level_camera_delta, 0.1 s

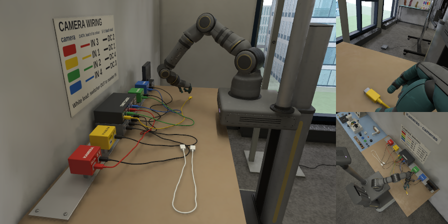R 106 441 1283, 11 82 57, 98 0 -20, 17, tips 13 18 104, 13 60 105, 5 36 62. Base. Camera 495, 0 41 91, 100 -1 0

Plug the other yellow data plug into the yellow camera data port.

R521516516500523500501t500500500i500501500m500500500 B500500500
